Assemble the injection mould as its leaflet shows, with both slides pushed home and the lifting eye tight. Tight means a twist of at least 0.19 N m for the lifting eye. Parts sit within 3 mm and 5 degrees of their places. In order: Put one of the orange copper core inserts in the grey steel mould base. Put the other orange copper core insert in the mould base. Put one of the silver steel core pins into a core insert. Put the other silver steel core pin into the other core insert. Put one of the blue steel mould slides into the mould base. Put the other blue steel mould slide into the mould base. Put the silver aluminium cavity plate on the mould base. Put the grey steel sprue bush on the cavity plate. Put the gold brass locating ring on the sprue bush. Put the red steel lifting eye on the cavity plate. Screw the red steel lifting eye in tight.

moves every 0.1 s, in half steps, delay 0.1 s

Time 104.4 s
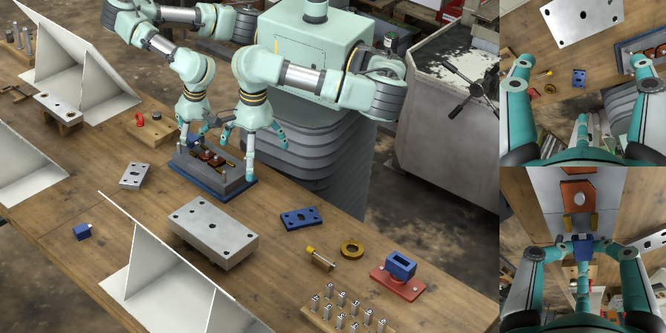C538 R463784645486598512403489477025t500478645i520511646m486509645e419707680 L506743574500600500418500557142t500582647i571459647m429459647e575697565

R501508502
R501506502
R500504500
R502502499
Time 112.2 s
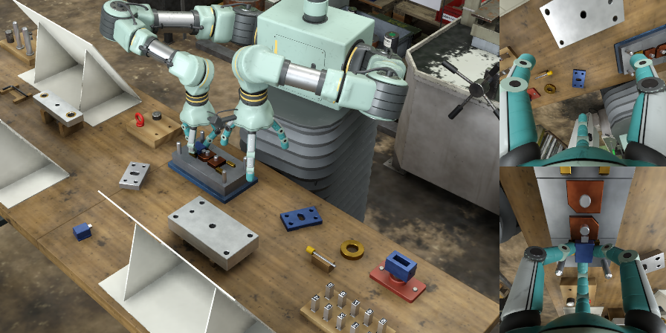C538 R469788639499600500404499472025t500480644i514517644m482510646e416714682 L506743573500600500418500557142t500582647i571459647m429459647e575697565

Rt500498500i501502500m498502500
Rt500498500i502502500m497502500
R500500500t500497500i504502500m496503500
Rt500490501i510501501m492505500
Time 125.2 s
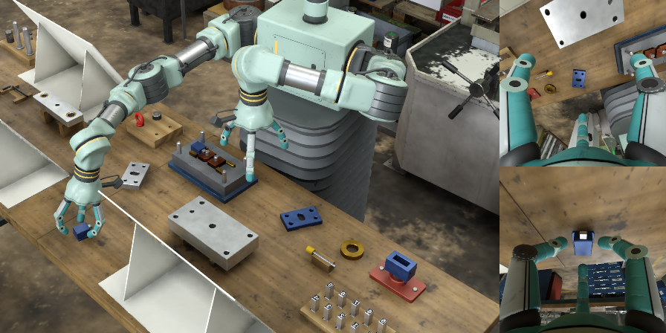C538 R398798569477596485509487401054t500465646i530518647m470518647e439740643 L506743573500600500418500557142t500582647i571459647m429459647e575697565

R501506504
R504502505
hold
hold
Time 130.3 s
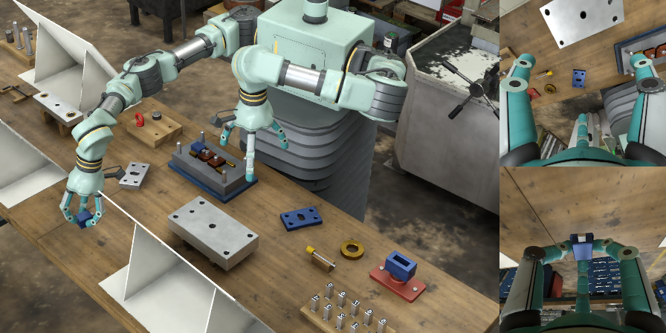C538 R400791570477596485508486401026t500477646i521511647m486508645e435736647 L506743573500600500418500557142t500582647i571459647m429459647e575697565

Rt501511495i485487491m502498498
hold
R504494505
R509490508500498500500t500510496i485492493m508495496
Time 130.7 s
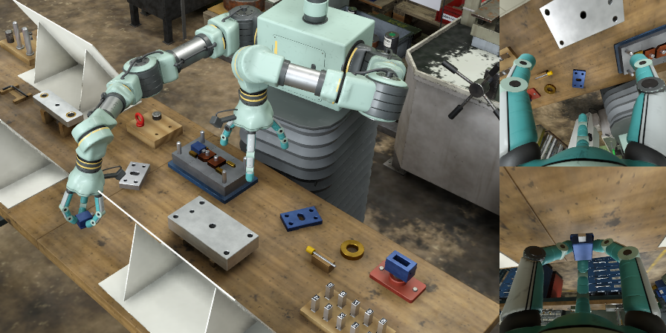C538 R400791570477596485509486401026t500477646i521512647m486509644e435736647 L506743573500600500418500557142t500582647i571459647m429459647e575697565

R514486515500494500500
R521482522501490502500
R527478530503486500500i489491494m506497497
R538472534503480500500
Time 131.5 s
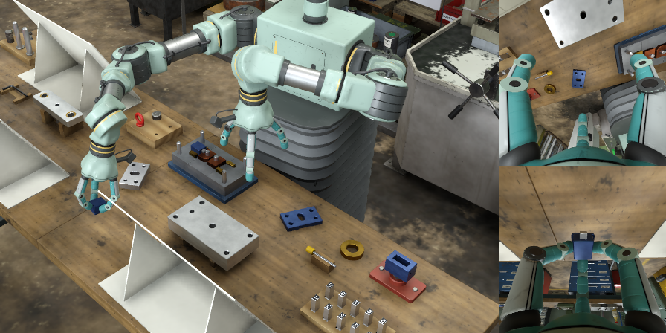C538 R410785578479596483527489404023t500478646i518512646m487507644e425733659 L506743574500600500418500557142t500582647i571459647m429459647e575697565

R552468543504470499500
R557472542503468500500
R557476542503468500500i490489494m506498497
R560478543501466502500
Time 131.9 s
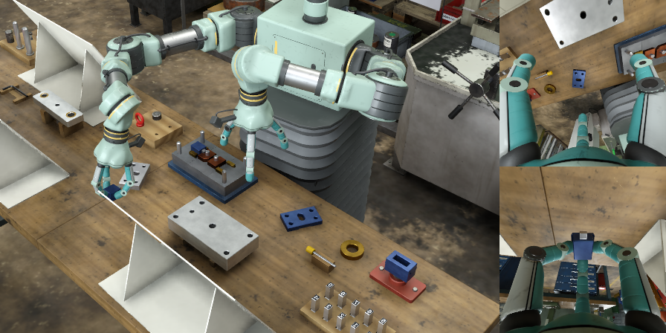C538 R419781585482597481544491411023t500478646i519512646m487507643e421730666 L506743573500600500418500557142t500582647i571459647m429459647e575697565

R560478540500466500500
R560480540500464500500
R559482538500464497500
R560484537502462499500
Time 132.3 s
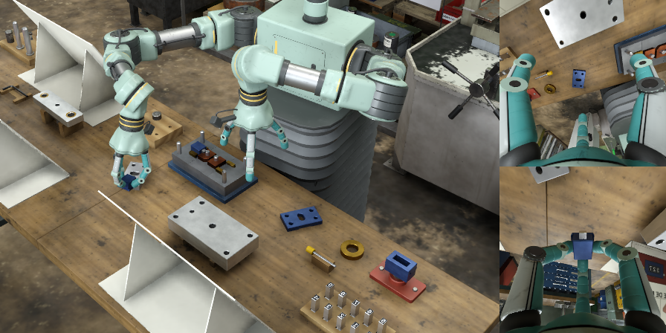C538 R429778591485596478562491422023t500478646i519512646m488507643e418729672 L506743574500600500418500557142t500582647i571459647m429459647e575697565

R560484537500462500500
R562486536500460500500i490488494m505498498
R562484536499460498500
R561484534500460497500
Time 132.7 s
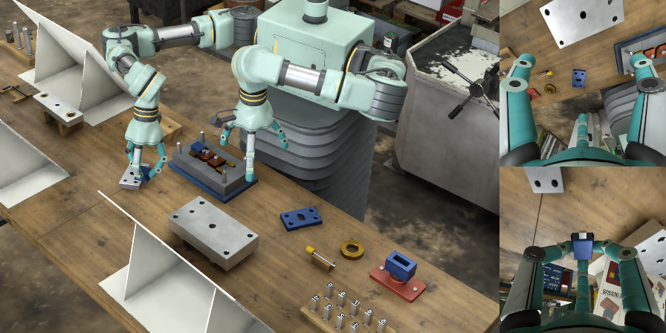C538 R439776597491596475577491437023t500478646i519511646m488507643e417729676 L506743573500600500418500557142t500582647i571459647m429459647e575697565

R561482531499460498500
R560484530499460498500
R563486530499460498500
R564488529500462497500
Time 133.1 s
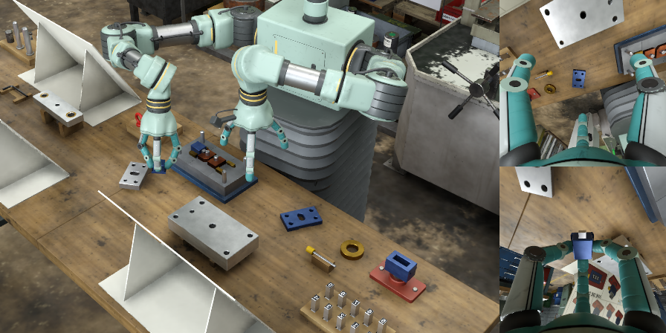C538 R449774602498596473590490457023t500477646i519511646m488507643e416728678 L506743573500600500418500557142t500582647i571459647m429459647e575697565

R566490528502462499500m503497498
R566492528500464497500
R565492526499464498500
R566494525499466498500
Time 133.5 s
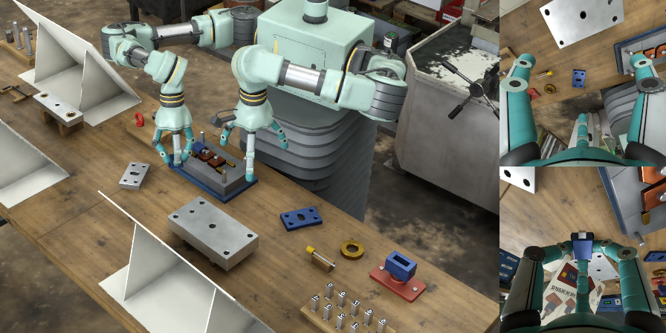C538 R460773606505596473597489477023t500477646i519511646m488507643e416728677 L506743573500600500418500557142t500582647i571459647m429459647e575697565

R566494525500468497500
R568496524500470497500
R570498523499470496500
R568498521499472496500
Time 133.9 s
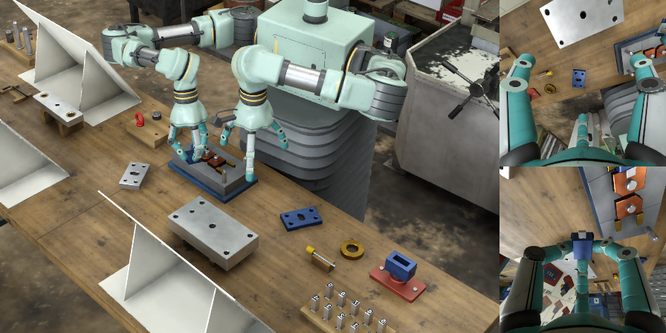C538 R471773610511596474599488495023t500477646i519511646m488507643e417729675 L506743573500600500418500557142t500582647i571459647m429459647e575697565

R568500521501472494500t500511496i490488494m503498499
R568500521501472494500
R569500518500472493500
R569500518500474493500
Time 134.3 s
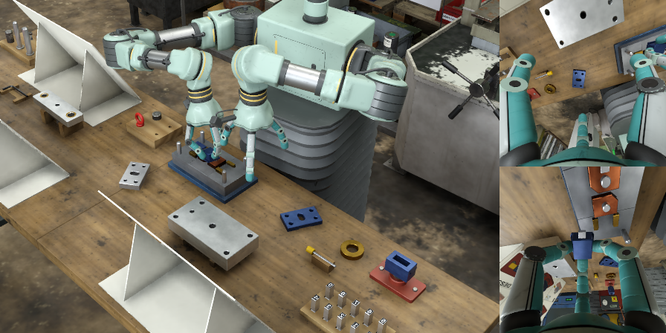C538 R482773613518596476598485511023t500477646i520511646m488507644e419730670 L506743573500600500418500557142t500582647i571459647m429459647e575697565

R566504515501476492500
R558514511500480493500
R546526505500484493500
R530538503498490494500
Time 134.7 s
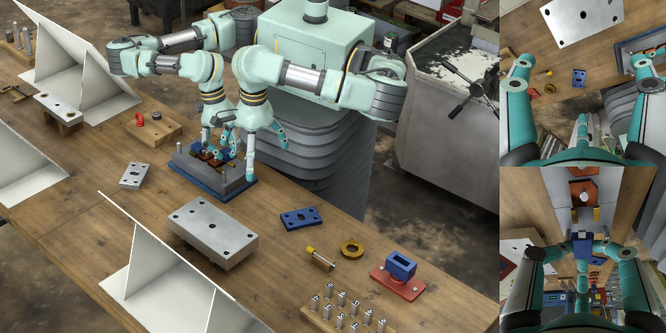C538 R493775615524595479595481523023t500477646i520511646m488507644e422734665 L506743573500600500418500557142t500582647i571459647m429459647e575697565

R515542504
R504536502
R501526502499500498500
R500514500
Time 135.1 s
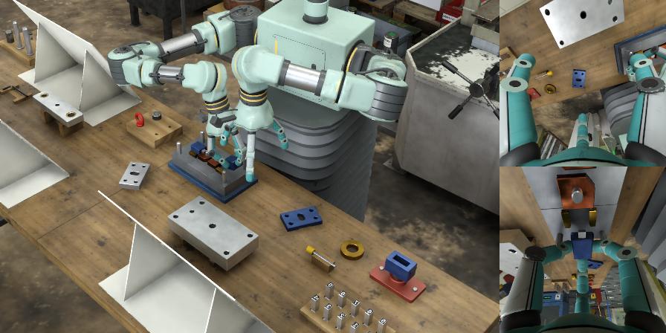C538 R494782615527594479594479525023t500477646i520510646m488507644e422739665 L506743573500600500418500557142t500582647i571459647m429459647e575697565

hold
Rt500511495i490488494m502499499
hold
hold
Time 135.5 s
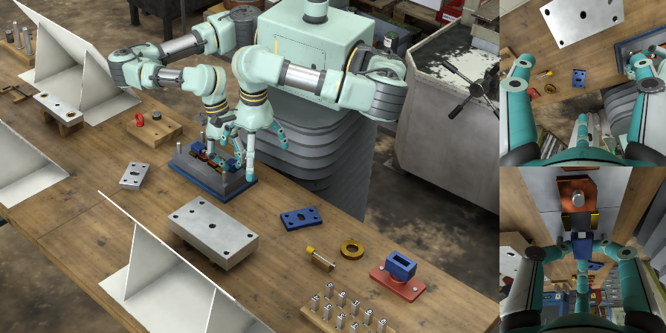C538 R494783615527594479594479525023t500477646i520510646m488507644e422740666 L506743573500600500418500557142t500582647i571459647m429459647e575697565

hold
hold
R501498502
R500498500
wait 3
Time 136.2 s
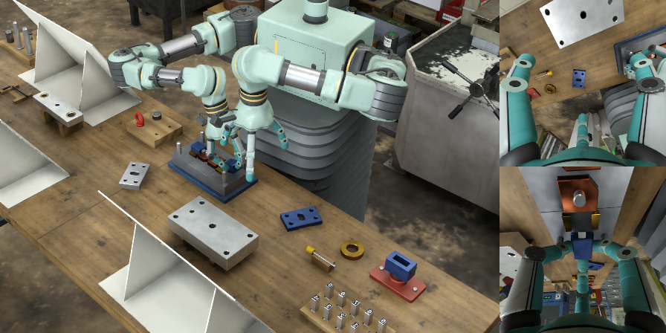C538 R494784614527594479594479525023t500477646i520510646m488507644e422740666 L506743573500600500418500557142t500582647i571459647m429459647e575697565

Rm501498499
R501498502500500503500
R503500500501500504500
R503502500502500506500
R504504499502500506500
R504504499502498506500
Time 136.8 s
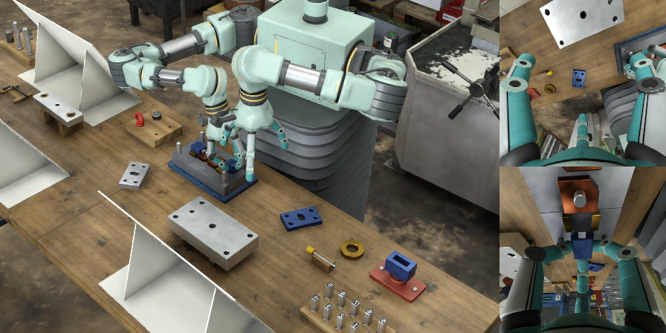C538 R494784614525595480595480525023t500477646i520511646m488507644e423740664 L506743573500600500418500557142t500582647i571459647m429459647e575697565

R504506499502498506500
R503506500505498506500
R503506500
R503504500505498504500
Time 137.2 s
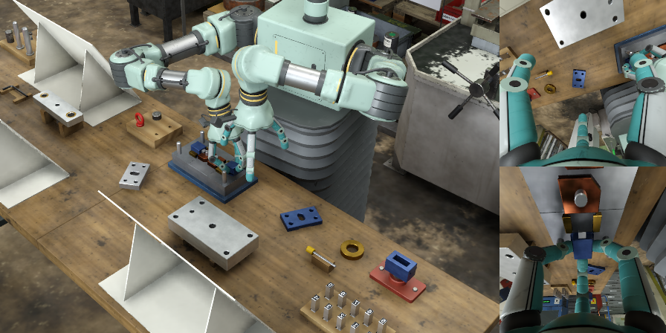C538 R495786614522596481595483526023t500478646i520511646m488507644e424739662 L506743573500600500418500557142t500582647i571459647m429459647e575697565

hold
R501500502502500503500
hold
R501498502m501499500
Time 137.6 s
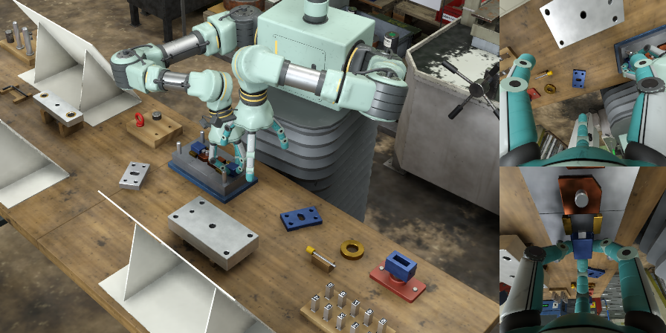C538 R495787614521596483595484526023t500478646i520511646m488507644e425738661 L506743573500600500418500557142t500582647i571459647m429459647e575697565

hold
hold
hold
R502496503503498500500
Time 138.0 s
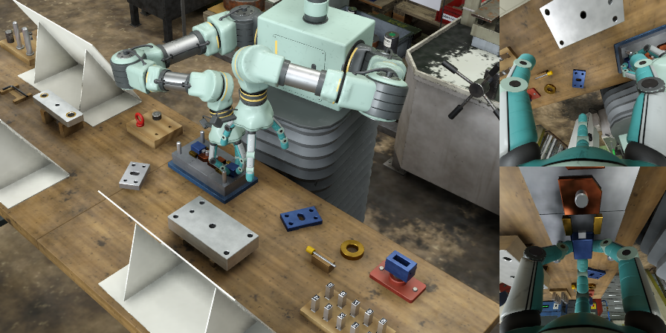C538 R495787614520597483595485526024t500478646i520511646m487507644e425738661 L506743573500600500418500557142t500582647i571459647m429459647e575697565

R502498503504498502500
R504498505506498505500
R502500503506500508500
R502498503506500508500
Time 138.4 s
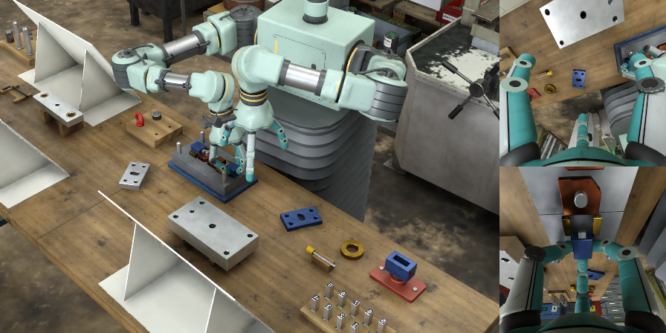C538 R495787614518597487595486526024t500478646i520511646m487507644e426737659 L506743573500600500418500557142t500582647i571459647m429459647e575697565

R501498502506500508500
R501498504509500508500
R498500504509500508500
R498498504509500508500
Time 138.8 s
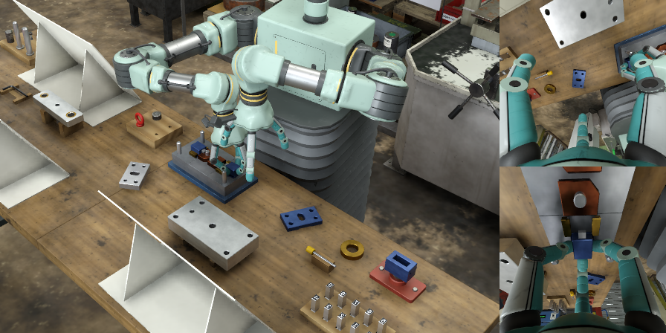C538 R495787614514599491596489526024t500478646i520511646m487507644e428735656 L506743573500600500418500557142t500582647i571459647m429459647e575697565

R498498504506500508500
R498498504506500508500
R498500504505500506500
R498498504
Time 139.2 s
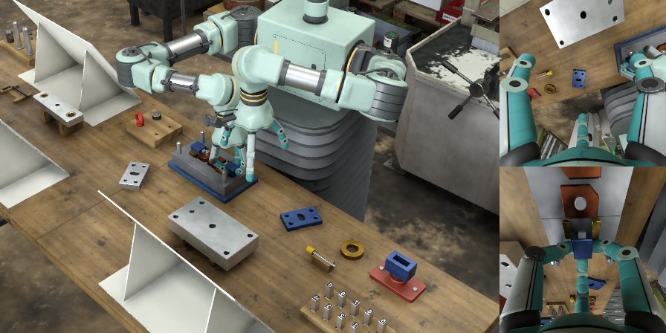C538 R494788615509599495596492525024t500478646i520511646m487507644e429733654 L506743573500600500418500557142t500582647i571459647m429459647e575697565

R499498506502500503500
hold
hold
hold
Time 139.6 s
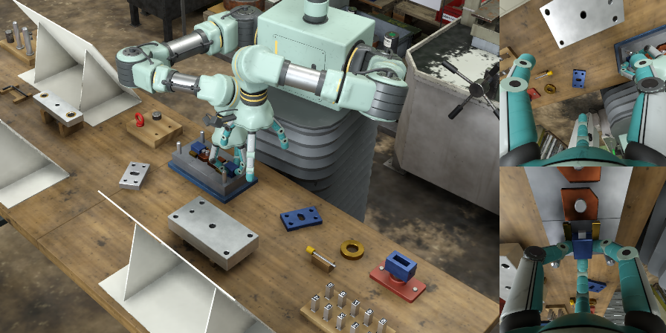C538 R494788615508600496597493525024t500478646i520511646m487507644e429733654 L506743573500600500418500557142t500582647i571459647m429459647e575697565

R500496503
hold
R498494507
R498494507
R494494509
R494494509
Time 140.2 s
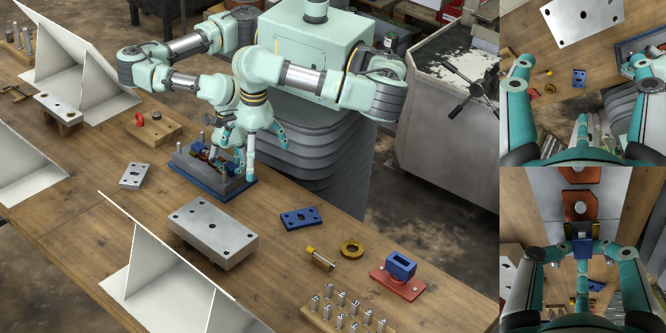C538 R493788615508600496596493526024t500478646i520511647m487507644e429732654 L506743573500600500418500557142t500582647i571459647m429459647e575697565

R491494512
R490494513
R489496516
R488496517
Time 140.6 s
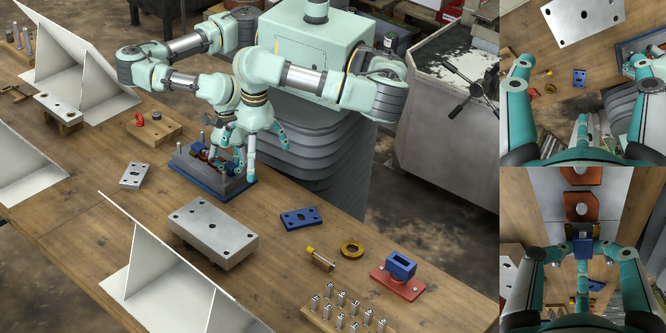C538 R493788615509599495596493526023t500479645i520512647m487508645e428732655 L507743573500600500418500557142t500582647i571459647m429459647e575697565

R487496520
R486496521
R484496522t500507497i487491493m507496495
R482496526
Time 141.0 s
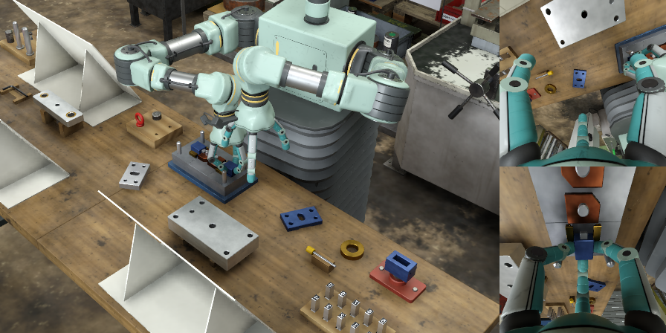C538 R492787616509599494596493527023t500481645i519514647m486509645e427732656 L507743573500600500418500557142t500582647i571459647m429459647e575697565

R480496527
R482496529
R484498525
R487500520
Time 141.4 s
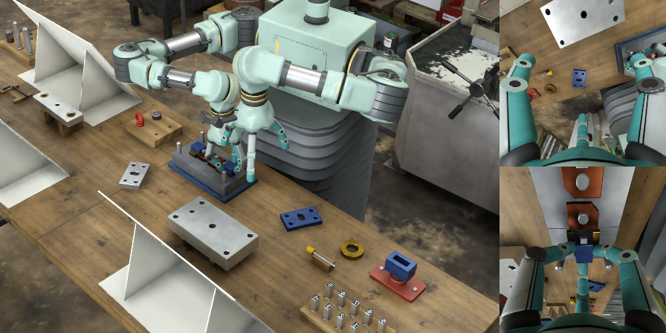C538 R491787618509599494596493526029t500480645i514517645m478513647e426732658 L506743573500600500418500557142t500582647i571459647m429459647e574697565

R489500518
R489500518
hold
hold
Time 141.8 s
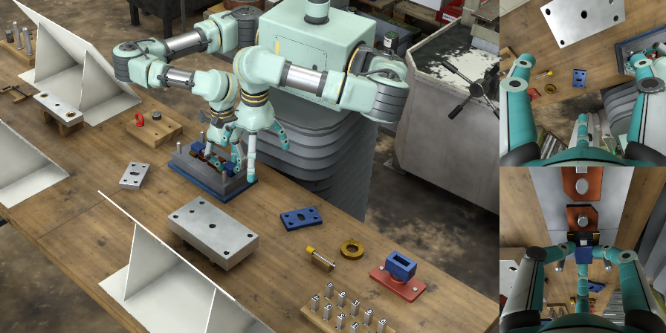C538 R490787618508599494596493526030t500480645i513517645m476514647e426732659 L507743573500600500418500557142t500582647i571459647m429459647e575697565

L498496507
hold
hold
R496502511t500503499i496494498m510494497
R502502506504502502500t500500499i499500500m501500500
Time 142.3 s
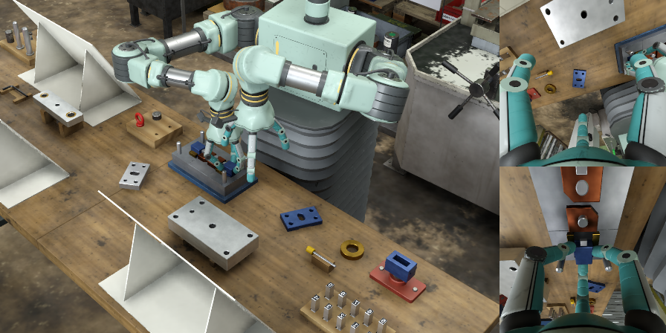C538 R490787618508600495596493526031t500479645i513517645m476514647e425732659 L507743573500600500418500557142t500582647i571459647m429459647e575697565

R506500501506498508500t500499500i501501500m499501500
R511500492506494515500t500498500i502502500m497503500
R510498493506494515500t500497500i504502500m496503500
Rt500493500i509502500m495503499
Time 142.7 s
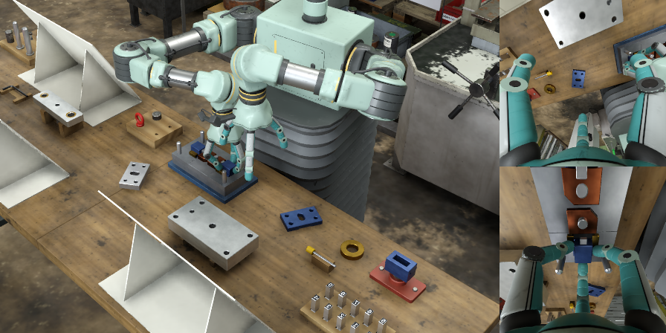C538 R490787618502600498596498528036t500476645i515518646m474516648e429729654 L506743574500600500418500557142t500582647i571459647m429459647e575697565

R504498499504500505500t500492501i510500501m498501500
R502498503502500503500i509498501m500500499
R502498503506500505500
R502498503506500508500i505498501
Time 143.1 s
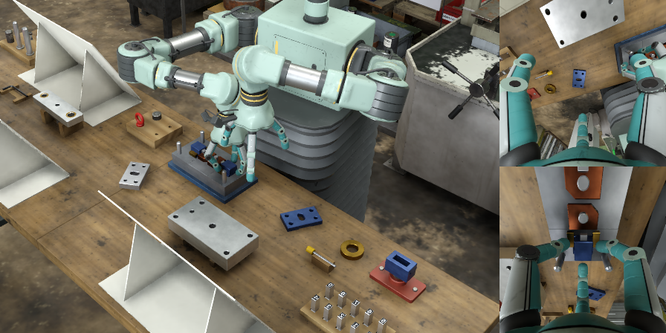C538 R491787618499600500596500528047t500469646i525517646m472517647e431728652 L506743573500600500418500557142t500582647i571459647m429459647e575697565

R503496500510500510500
R504496499511500512500
R503496500511500512500
R503498500511500512500i500500499
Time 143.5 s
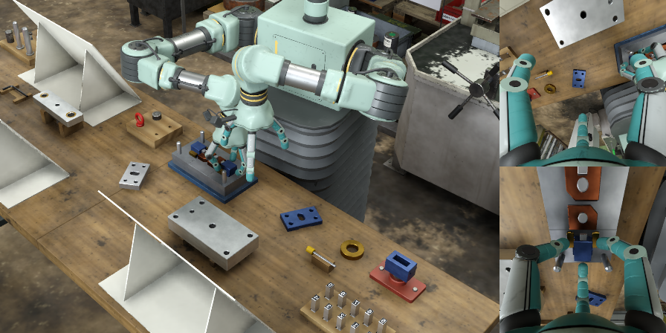C538 R491787617493600507596504528048t500468646i528516647m472516646e434725648 L506743573500600500418500557142t500582647i571459647m429459647e575697565

R501498502510500513500
R501500502508500511500
R503498500507500510500
hold
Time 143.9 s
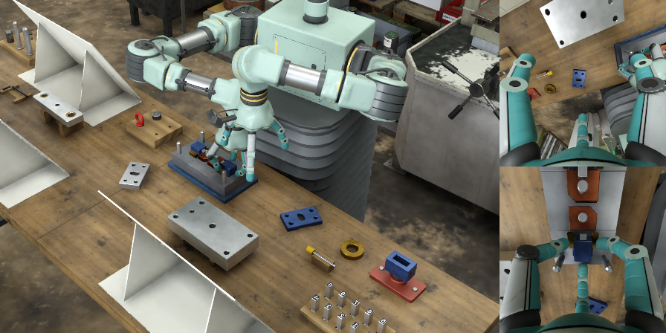C538 R491787617487598512595509528048t500468646i528516646m472516646e438723645 L506743573500600500418500557142t500582647i571459647m429459647e575697565

hold
R501498502501500502500
hold
hold
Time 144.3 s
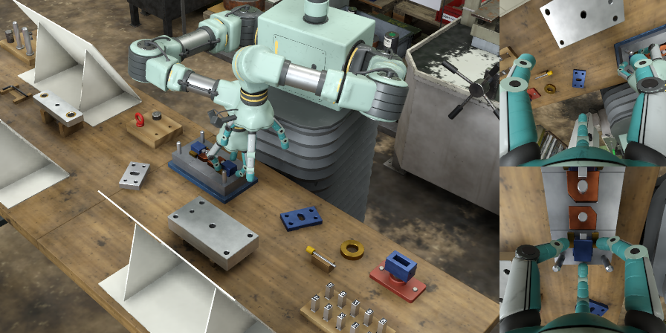C538 R491787617486598513595510529048t500468646i528516646m472516646e439722644 L506743573500600500418500557142t500582647i571459647m429459647e575697565

hold
R500498503
R498498504
R498500507
R496500508
R496500511
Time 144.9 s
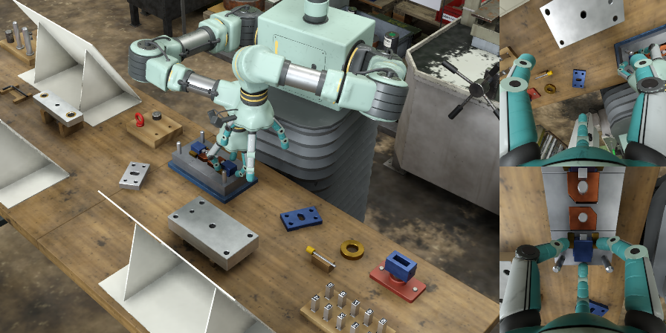C538 R491787618485598513595510529048t500468646i528516646m472516646e439722644 L506743573500600500418500557142t500582647i571459647m429459647e575697565

R493498510
R491498512
R491498512
R493498510
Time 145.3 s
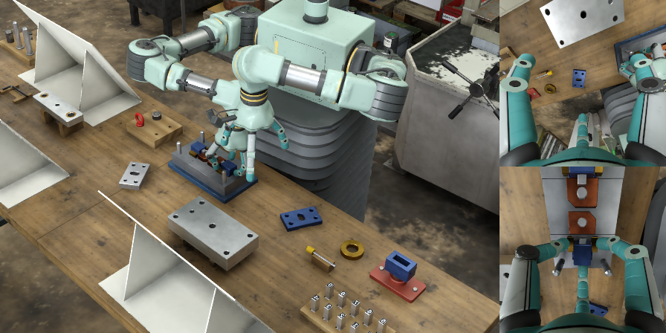C538 R490787619486598513595510529048t500468646i528516646m472516646e437722645 L506743573500600500418500557142t500582647i571459647m429459647e575697565

R493498510
R492500509m500499500
R490500510
R490500510m501499500
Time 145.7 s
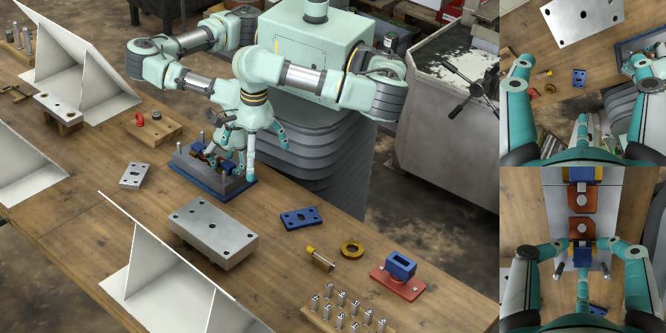C538 R488788620486598513595510529048t500468646i528516646m472517646e436722647 L506743573500600500418500557142t500582647i571459647m429459647e575697565

R493500510m501499500
R493498510
R493498510i500500501
R493498510
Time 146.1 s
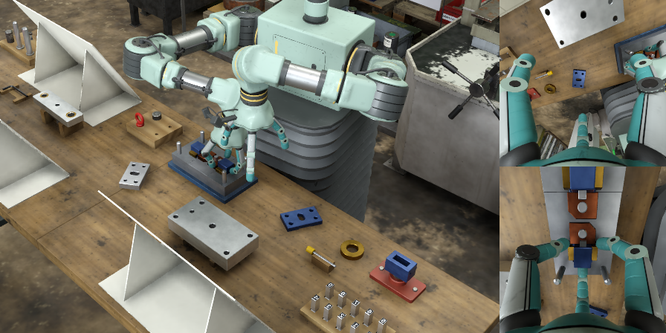C538 R487788622486598513595510529048t500468646i528516646m472516647e435722648 L506743573500600500418500557142t500582647i571459647m429459647e575697565

R493498508m502499500
R493498508m503498500
Rm504497499
Rm505496499
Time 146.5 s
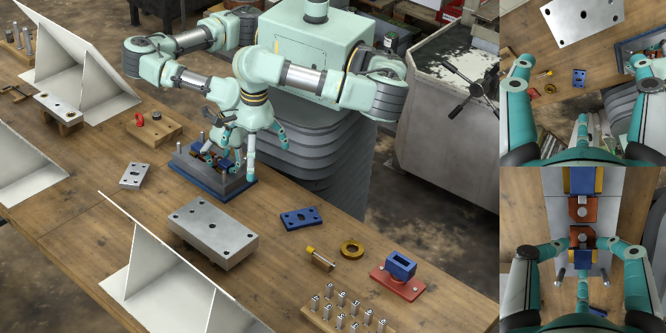C538 R486788622486598513595510529051t500468646i528516647m469518647e434722649 L506743573500600500418500557142t500582647i571459647m429459647e575697565

Rm506495499
Rm507495498
Rm508494498
hold
Rm509493498
L504498502t500497501i496502502m504502502
R498500504m510493497 L513502500t500491503i488507504m512507504
R500500503m510492497 L529506496t500496501i498501501m502501501
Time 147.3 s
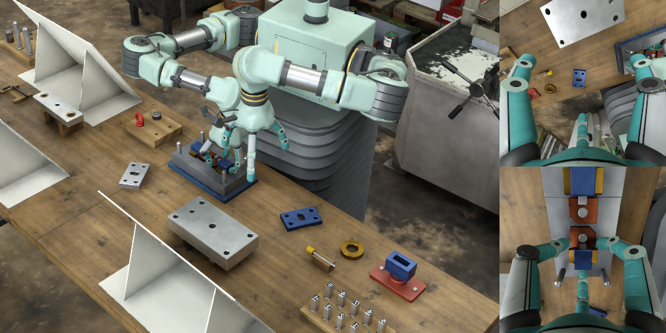C538 R486788622486598513595510529050t500468646i528516647m469518647e434722649 L507743573500600500418500557139t500579648i567461648m433461648e576697565

R503498500m511492497 L544510492t500490503i486508504m514508504
R506496498m511492497 L561516484t500502498i503498497m497498497
R508490497500500500500m510492497 L573524480t500501498i502499497m498499497
R505486496 L582530479t500495497i499501496m501501496
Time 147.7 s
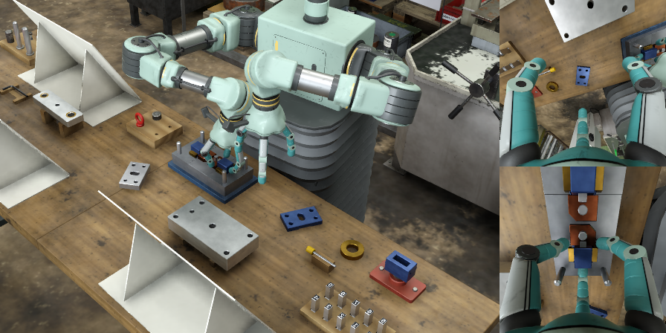C538 R487788621486598513595510529047t500468646i528516647m473515647e435722648 L516746570500600500418500557131t500575648i563464648m437464648e585699563

R503482498499500498500m508494497 L587532479t500494501i494504501m506504501
R503482500498500497500 L587534482t500483502i480512503m520512503
R501480502m505497498 L586536481t500497499i497501499m503501499
R500478503498500497500 L584542479t500494498i496502498m504502498
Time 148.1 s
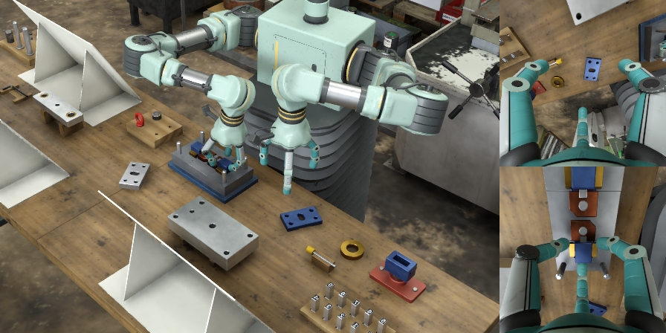C538 R488785621487598512595509529044t500468646i528516647m477512645e435721648 L530752566500600500418500557103t500562648i550471649m450471649e600704561

R500478503498500497500m502499499 L583544477t500498498i504498497m496498497
R501478502496500495500m500501500 L580548477t500493500i499501499m501501499
R501480502495500496500m495504502 L577548479t500498500i497502500m503502500
R501480502495500496500m494505502 L576552481t500497500i496502500m504502500
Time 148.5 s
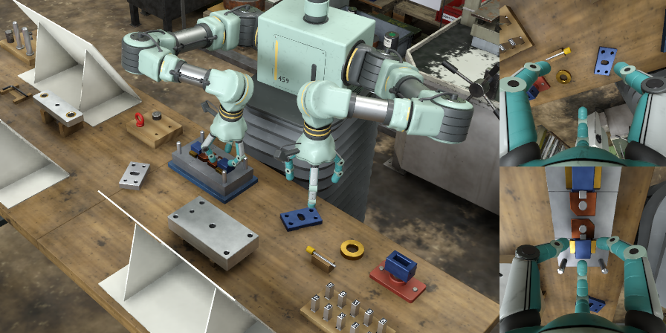C538 R488782620489599511595507529044t500468646i528516647m478512645e434719650 L544760562500600500418500557102t500558647i552470647m448470647e614710562

R500480503495500496500 L572554483t500498500i496502500m504502500
R500480503496500495500 L571558484t500492500i496502500m504502500
R500480503496500495500 L572562486t500498500i496502500m504502500
R500480503 L568560487t500493500i496502500m504502500
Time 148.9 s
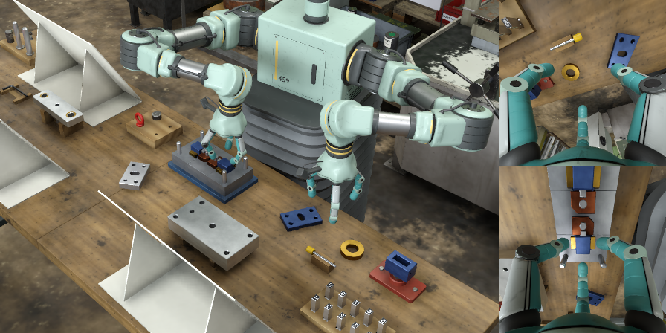C538 R488779620491599508596506529047t500468646i528516647m473516646e433718651 L556770559500600500418500557092t500553647i547473647m453473647e626717565

R500482503498500497500m499500500 L562554489t500499500i496502500m504502500
R501484504498500497500 L548544491i496502500m504502500
R499488506 L536534495t500497500i496503500m504503500
L520522497t500486498i485509497m515509497
